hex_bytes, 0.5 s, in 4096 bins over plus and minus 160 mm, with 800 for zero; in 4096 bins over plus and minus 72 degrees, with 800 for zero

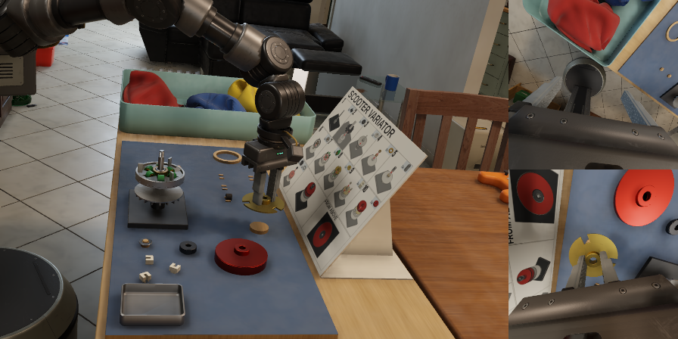R 93 533 1092, 0 100 1, -77 0 -64, 26. L -319 299 1624, 0 100 0, 52 0 -85, 110. Base. Camera 623, 5 40 92, 99 -13 0

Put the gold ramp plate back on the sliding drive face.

7AD86044C8057FF824CDF800800800800800800000800800800
